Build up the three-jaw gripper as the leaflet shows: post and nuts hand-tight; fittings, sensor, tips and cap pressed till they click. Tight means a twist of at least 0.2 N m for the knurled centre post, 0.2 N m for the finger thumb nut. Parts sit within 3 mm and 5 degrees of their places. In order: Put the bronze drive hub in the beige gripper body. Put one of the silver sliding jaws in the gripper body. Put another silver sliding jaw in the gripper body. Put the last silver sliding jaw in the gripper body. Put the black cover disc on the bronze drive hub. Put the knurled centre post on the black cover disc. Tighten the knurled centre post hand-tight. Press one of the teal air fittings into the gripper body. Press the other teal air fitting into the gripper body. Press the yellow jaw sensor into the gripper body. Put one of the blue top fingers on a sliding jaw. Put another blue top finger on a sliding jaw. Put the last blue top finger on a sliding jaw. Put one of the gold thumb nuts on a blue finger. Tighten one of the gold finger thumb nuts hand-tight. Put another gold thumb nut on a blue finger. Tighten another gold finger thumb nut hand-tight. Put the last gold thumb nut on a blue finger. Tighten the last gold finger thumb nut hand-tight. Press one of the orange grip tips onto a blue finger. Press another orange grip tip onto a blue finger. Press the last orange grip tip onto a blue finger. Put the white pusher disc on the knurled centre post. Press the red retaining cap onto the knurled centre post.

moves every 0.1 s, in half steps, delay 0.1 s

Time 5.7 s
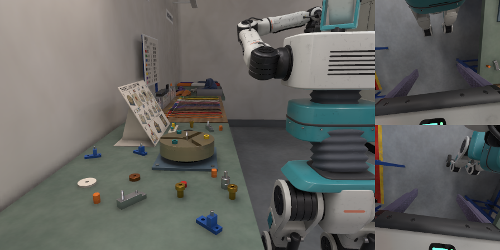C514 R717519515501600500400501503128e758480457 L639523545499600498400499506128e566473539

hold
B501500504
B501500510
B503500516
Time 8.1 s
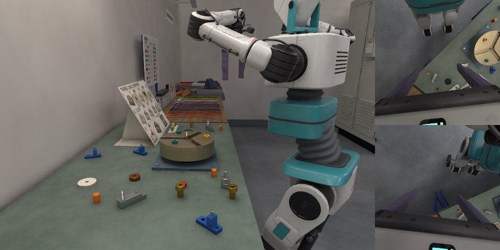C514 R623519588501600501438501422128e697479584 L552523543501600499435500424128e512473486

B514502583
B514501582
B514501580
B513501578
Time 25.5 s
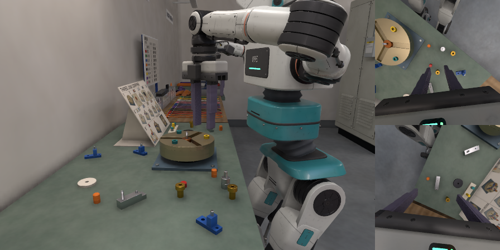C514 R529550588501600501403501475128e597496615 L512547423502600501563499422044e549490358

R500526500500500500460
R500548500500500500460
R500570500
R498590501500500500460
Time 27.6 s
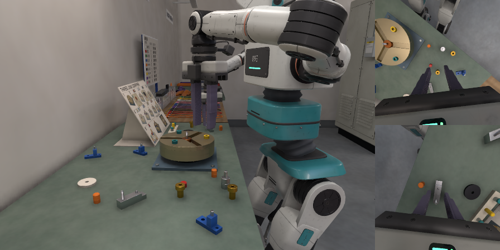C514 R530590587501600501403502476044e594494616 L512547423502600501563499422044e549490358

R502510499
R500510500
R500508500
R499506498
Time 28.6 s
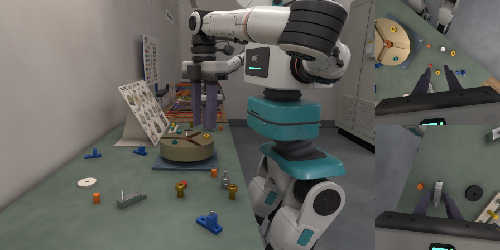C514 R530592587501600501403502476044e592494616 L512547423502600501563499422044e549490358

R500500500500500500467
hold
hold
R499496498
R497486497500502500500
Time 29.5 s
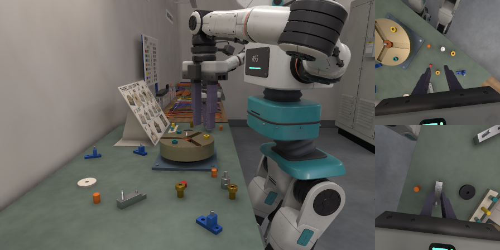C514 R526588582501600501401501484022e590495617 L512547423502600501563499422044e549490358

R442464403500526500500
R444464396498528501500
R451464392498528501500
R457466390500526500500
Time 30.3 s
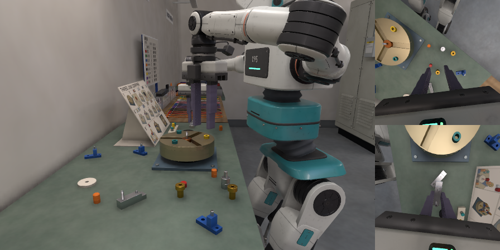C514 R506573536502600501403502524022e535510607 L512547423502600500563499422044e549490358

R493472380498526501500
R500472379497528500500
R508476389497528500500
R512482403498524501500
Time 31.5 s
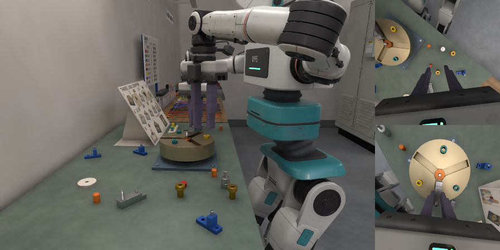C514 R508569497502600500417502556022e504512570 L512547423502600501563499422044e549490358

hold
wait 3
R502498499
R502500496500502500500
R500502494
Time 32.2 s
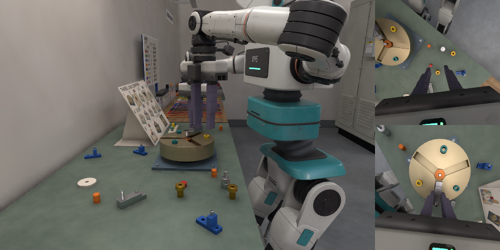C514 R508570497502600500417502556022e504512570 L512547423502600501563499422044e549490358

R500504497
R500506500
R500508500e501500504
R500508500e500498500
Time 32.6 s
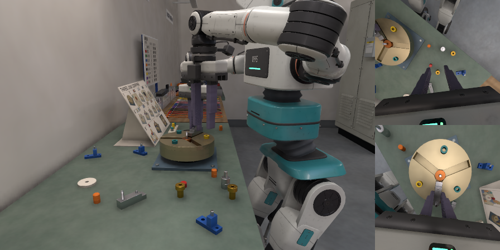C514 R508571496502600500418502557022e504513569 L512547423502600501563499422044e549490358

R501508502e501500504
R500508500
R500508500
R500510500
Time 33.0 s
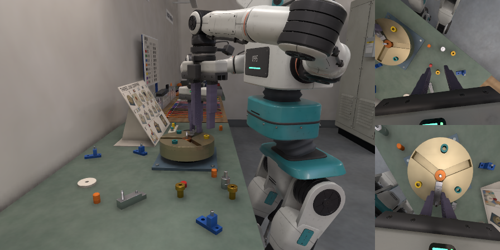C514 R508574496502600500418502557022e504514569 L512547423502600501563499422044e549490358

R500508500
R503508500
R503508500
R500498500
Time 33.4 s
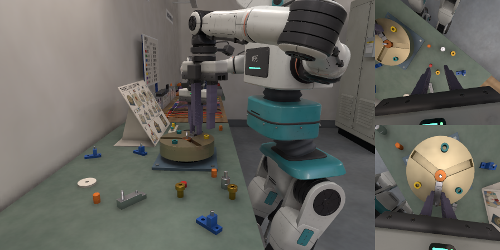C514 R508575496502600500418502557022e504514569 L512547423502600501563499422044e549490358

hold
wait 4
R500500500500500500523
hold
hold
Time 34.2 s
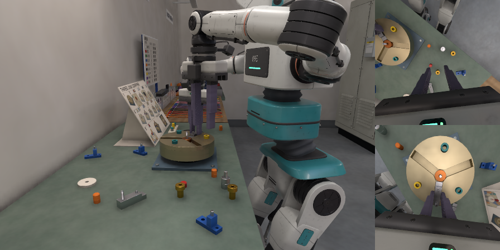C514 R508575496502600500418502557022e504514569 L512547423502600501563499422044e549490358

hold
R500498500
R500488500
R501474502
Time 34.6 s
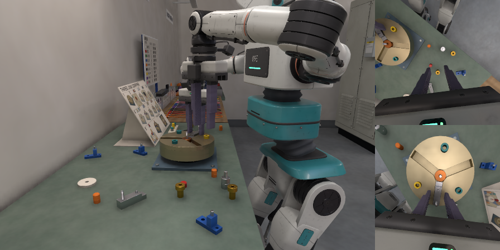C514 R508574496502600500418502557045e504514569 L512547423502600501563499422044e549490358

R501458510500502500500
R499450524500506500500
R495468556500510500500
R491496586500514500500
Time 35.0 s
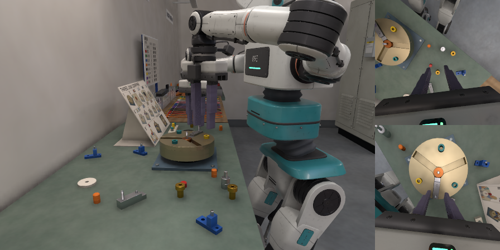C514 R508566500502600499420502559045e505510571 L512547423502600501563499422044e549490358

R490526606500516500500
R491546610500518500500
R495564596502516499500
R495574575503512500500
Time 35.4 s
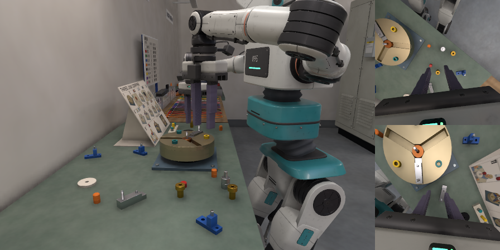C514 R506572522502600499428502569045e518512593 L512547423502600501563500422044e549490358

R496568542501508502500
R499552517
R500534503
R500522500
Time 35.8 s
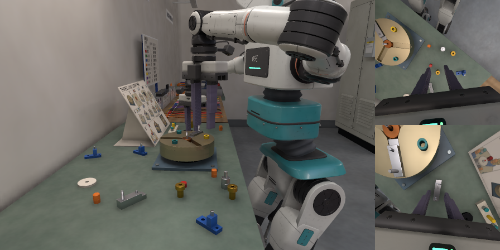C514 R506586530501600499431502572045e528517601 L512547423502600501563499422044e549490358

R499514498
R499508498
hold
hold
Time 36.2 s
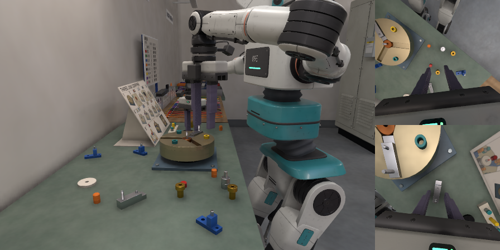C514 R506588530501600499431501572045e528518601 L512547423502600501563499422044e549490358

hold
R500502500500502500500
R500506497
R502510496500502500500
R502510499
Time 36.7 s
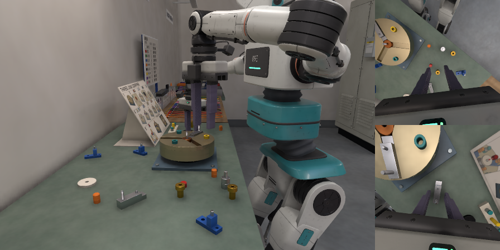C514 R506589530501600499432501573045e528518601 L512547423502600501563499422044e549490358

R500508500
R500508500
R500510500
R500510500
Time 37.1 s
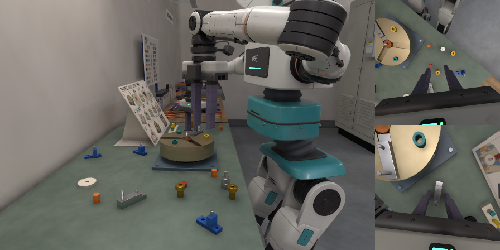C514 R506591530501600499432501573045e528519600 L512547423502600501563499422044e549490358

R500506500
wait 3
R500500500500500500460
R500500500500500500460
R500500500500500500460
hold
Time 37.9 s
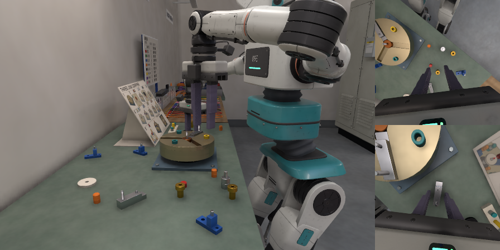C514 R506593530501600499432501573045e528520600 L512547423502600501563499422044e549490358

R500500500500500500461
hold
R500494500 L497500500
R500482500500498500500 L492500496
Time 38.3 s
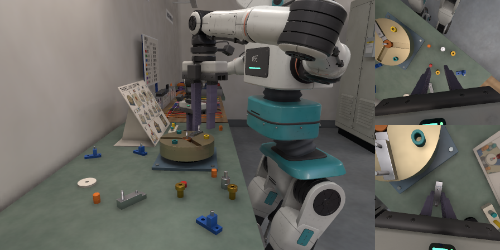C514 R506592530501600499432502573022e528519601 L512547423502600501563499422044e549490358

R497460497500488500500e492478496 L479506491500498500500
R495432488500472500500 L467518486
R488410476500454500500 L450530482500498500500
R481398461500436500500 L437542478500498500500
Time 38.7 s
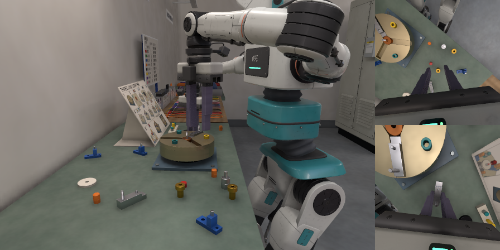C514 R506584529501600499425501566022e526516600 L508548422502600501563499423044e548491359

R474402451500426500500 L427548475498496501500
R471418444500424500500 L423554474
R471436441500422500500 L423556474500498503500
R471452438500422500500e454468437 L423558474501496502500
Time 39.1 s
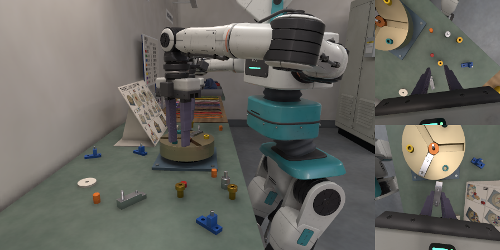C514 R500564519502600500402502519022e516509590 L493559416502600500565499424044e543496362

R470466436500422500500e463460440 L424558472
R468478438498422501500e468470441 L423560474500498503500
R470490439498422501500e472488442 L427558475498496504500
R471502441498422501500 L434554477e469522531
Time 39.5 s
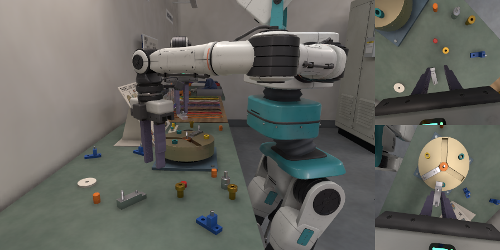C514 R492556504502600501411502454022e505502573 L474573410503600501567499426044e534503369

R471512441498422501500 L445546481500498503500e475516529
R472524442500422500500 L459536485e478512524
R472532448500422500500 L471530490500498503500
R478538456498426501500 L481520496
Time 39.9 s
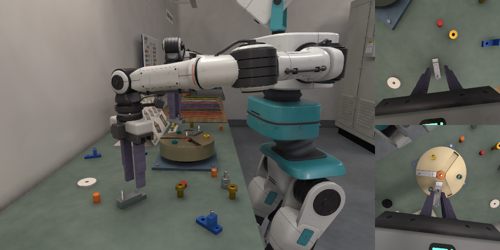C514 R486559492501600502445502416022e502503563 L464582407502600501568499427044e530506374

R483536467498440501500 L492516496
R492530481498458501500 L499512498
R496522493500476500500 L500508500
R500518500500490500500 L500506503
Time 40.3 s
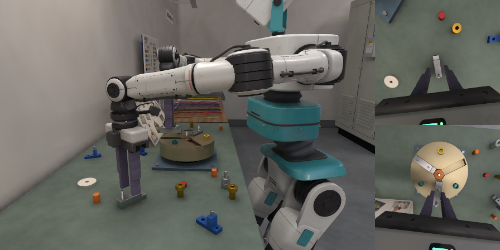C514 R482567484500600502490502401022e500508556 L462586406501600500569499427044e529508376

R500512500
R500506500 L500502500
R500504500
hold
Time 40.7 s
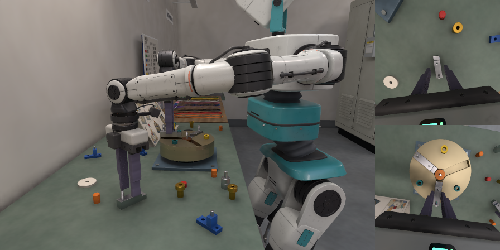C514 R481570483500600502492502400022e500509556 L462587406501600500569500427044e529508376

hold
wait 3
R502498499 L500502500
R504498499 L502504499
R504500499 L500508497
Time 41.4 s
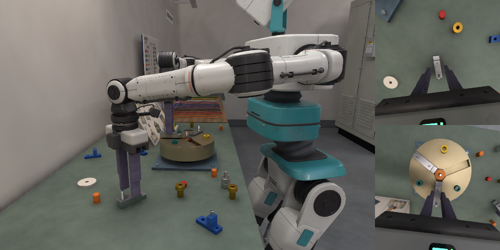C514 R482570483500600502492502400022e500509556 L462587406501600500569500427044e529508376

R503504500 L500510497
R501506502 L500510500
R500508500 L500508500
R500508500 L500508500
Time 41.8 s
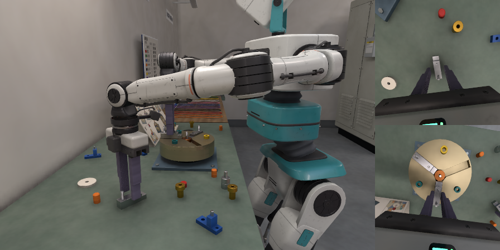C514 R482571483500600502492502400022e500510556 L462589405501600500569500427044e529509376

R500508500 L500508500
R500508500 L500508500
R500508500
R500508500
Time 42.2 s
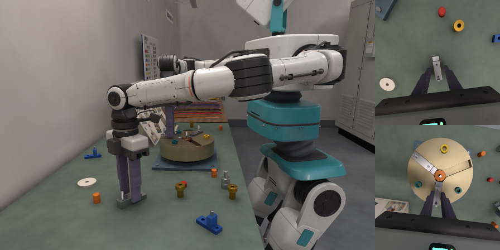C514 R482574483500600502492502400022e500511556 L462590405501600500569500427044e529510376

R500508500
R500506500
R500498500
hold
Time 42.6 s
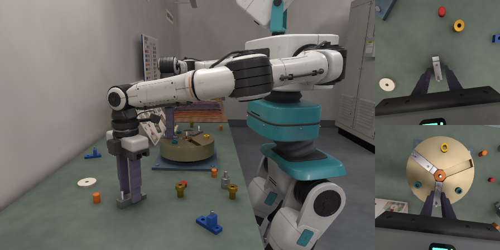C514 R482575483500600502492502400022e500511556 L462591405501600500569500427044e529510376

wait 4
R500500500500500500540 L500500500500500500460
R500500500500500500540 L500500500500500500460
R501500502500500500540 L500500500500500500460
R501500502500500500540
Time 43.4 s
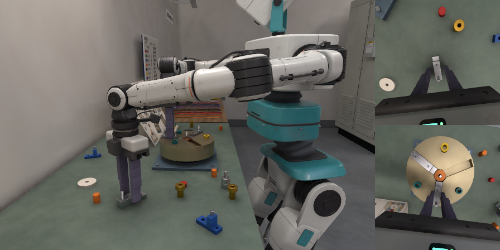C514 R482575483500600502492502400030e500511556 L462591405501600500569500427044e529510376

R500500500500500500538
L500500500500500500473
hold
hold
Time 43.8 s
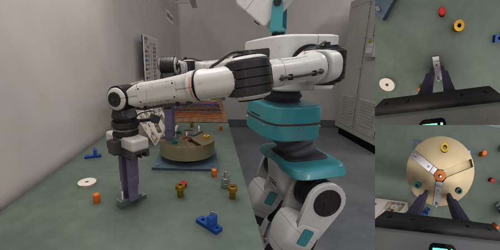C514 R482575483500600502492502400062e500511556 L462591405501600500569500427022e529510376

hold
hold
R500496500 L500498500
R500486500 L500490500500498500500
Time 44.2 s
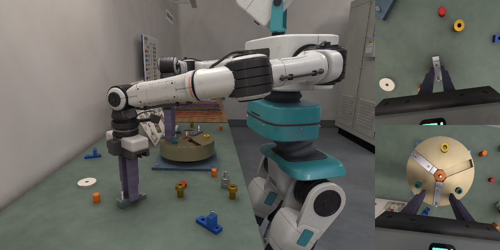C514 R482575483500600502492502400078e500511556 L462591405501600500569500427022e529510376

R501474502500502500500 L503476503500494500500
R503466510500508500500 L513460518500484500500
R505464527500514500500 L525450536500474500500
R512468561500520500500 L538446557500466500500
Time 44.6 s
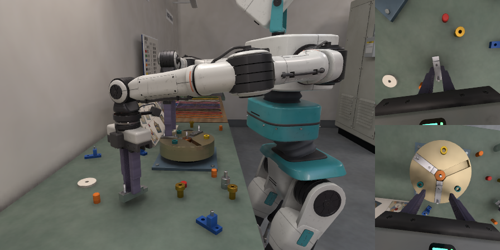C514 R483568486500600502486502401078e500508559 L464584409501600500577500436022e530507374

R516472591500526500500 L551450572500460500500
R520478614500530500500 L557458583500458500500
R522486623500532500500 L561464585502458499500
R524498624502530499500 L561468587502458499500
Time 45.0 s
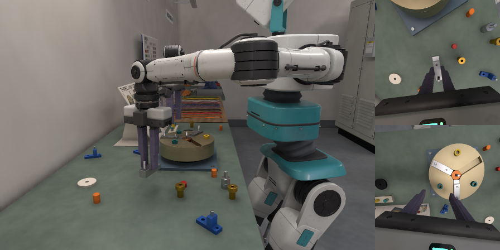C514 R486563506499600501468501405078e506507574 L474575424500600500591500458022e531503373

R524508624502530499500 L562470589502458499500
R525518626502530499500 L562472589502458499500
R525528623502528499500 L561474587502458499500e480474532
R524536618502528499500 L561476587502458499500e477476541
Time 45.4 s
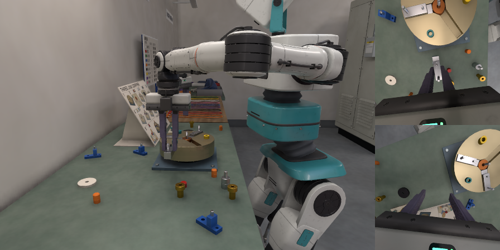C514 R492566533500600501448501415078e523508598 L487569444500600501599500489022e528499377

R523546617502528499500 L559478586502458499500e475484545
R522554613502528499500 L557480583502458499500e474484550
R522558607500526500500 L552484577500458500500e477480551
R519560594500524500500 L543492560500462500500
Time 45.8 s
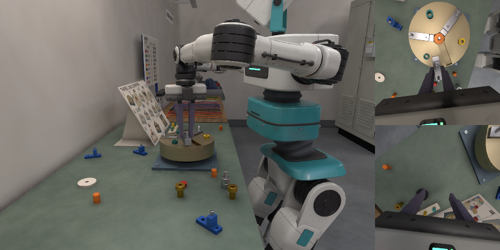C514 R497577558501600501431501428078e545508613 L499565462500600501598500520022e523495387

R515556579500524500500 L530498542502470499500
R511546556503520500500 L515506524502480499500
R507536536503514500500 L505512509500490500500
R501524517501508502500 L501512502500496500500
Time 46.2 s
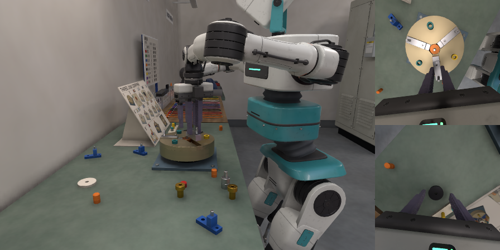C514 R500588574501600501420502440078e560507617 L504566470500600501592500539022e520493394

R500518506500504500500 L500510500
R500512500500502500500 L499508498
R499506498 L499504498
R499502498
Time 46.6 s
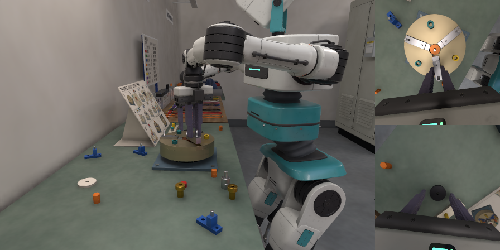C514 R500592575501600501418501442078e561507618 L504568470500600501592500540021e520494394

hold
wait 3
L501500502
R502506499
R502510499 L501502502
